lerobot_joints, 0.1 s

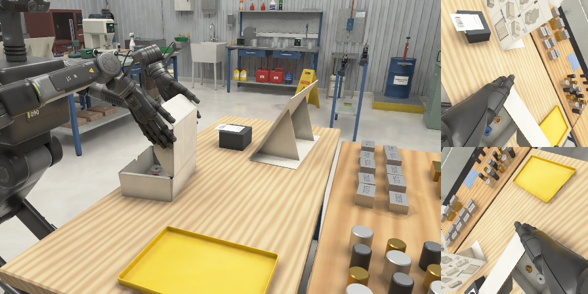R joints 100 36 -83 102 72 -67 159, 565 -27 256, 38 83 -40, 46 -54 -70, 31, tips 55 104 74, 27 144 96, 4 155 99, -18 146 96, -40 122 86. L joints 65 21 -33 106 45 -101 142, 562 62 257, 44 -80 -39, -42 -58 70, 31, tips 55 -104 74, 27 -144 96, 4 -156 98, -17 -146 96, -40 -121 88. Torso joints 285. Base. Camera 984 -952 538, -25 90 -36, 96 27 1
{"right_j1.pos": 100.3, "right_j2.pos": 35.8, "right_j3.pos": -82.7, "right_j4.pos": 102.4, "right_j5.pos": 72.1, "right_j6.pos": -66.6, "right_j7.pos": 159.5, "right_grip.pos": 32, "right_thumb_x.pos": 55.4, "right_thumb_y.pos": 104.1, "right_thumb_z.pos": 74.1, "right_index_x.pos": 27.0, "right_index_y.pos": 144.4, "right_index_z.pos": 95.8, "right_middle_x.pos": 4.3, "right_middle_y.pos": 155.2, "right_middle_z.pos": 99.4, "right_ring_x.pos": -17.6, "right_ring_y.pos": 146.0, "right_ring_z.pos": 96.4, "right_little_x.pos": -39.9, "right_little_y.pos": 122.1, "right_little_z.pos": 85.7, "left_j1.pos": 65.2, "left_j2.pos": 20.5, "left_j3.pos": -32.5, "left_j4.pos": 105.9, "left_j5.pos": 45.2, "left_j6.pos": -101.4, "left_j7.pos": 142.0, "left_grip.pos": 33, "left_thumb_x.pos": 55.1, "left_thumb_y.pos": -103.8, "left_thumb_z.pos": 74.0, "left_index_x.pos": 27.0, "left_index_y.pos": -143.8, "left_index_z.pos": 95.8, "left_middle_x.pos": 4.4, "left_middle_y.pos": -156.4, "left_middle_z.pos": 98.4, "left_ring_x.pos": -17.5, "left_ring_y.pos": -146.0, "left_ring_z.pos": 96.2, "left_little_x.pos": -39.9, "left_little_y.pos": -120.8, "left_little_z.pos": 87.9, "t1.pos": 285.1, "forward.pos": 0.0, "left.pos": 0.0, "turn_left.pos": 0.0}

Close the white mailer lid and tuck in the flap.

{"right_j1.pos": 98.6, "right_j2.pos": 38.3, "right_j3.pos": -83.9, "right_j4.pos": 110.7, "right_j5.pos": 62.4, "right_j6.pos": -64.6, "right_j7.pos": 165.9, "right_grip.pos": 29, "right_thumb_x.pos": 55.0, "right_thumb_y.pos": 103.8, "right_thumb_z.pos": 74.2, "right_index_x.pos": 26.2, "right_index_y.pos": 142.3, "right_index_z.pos": 98.5, "right_middle_x.pos": 3.8, "right_middle_y.pos": 151.4, "right_middle_z.pos": 103.6, "right_ring_x.pos": -18.4, "right_ring_y.pos": 145.1, "right_ring_z.pos": 97.3, "right_little_x.pos": -40.2, "right_little_y.pos": 122.0, "right_little_z.pos": 85.5, "left_j1.pos": 60.7, "left_j2.pos": 22.6, "left_j3.pos": -33.6, "left_j4.pos": 113.9, "left_j5.pos": 40.6, "left_j6.pos": -98.1, "left_j7.pos": 143.2, "left_grip.pos": 29, "left_thumb_x.pos": 55.3, "left_thumb_y.pos": -104.0, "left_thumb_z.pos": 74.7, "left_index_x.pos": 26.0, "left_index_y.pos": -140.8, "left_index_z.pos": 99.3, "left_middle_x.pos": 4.4, "left_middle_y.pos": -149.9, "left_middle_z.pos": 105.3, "left_ring_x.pos": -17.5, "left_ring_y.pos": -142.9, "left_ring_z.pos": 99.0, "left_little_x.pos": -39.9, "left_little_y.pos": -122.8, "left_little_z.pos": 83.9, "t1.pos": 285.0, "forward.pos": 0.0, "left.pos": -0.1, "turn_left.pos": 0.0}
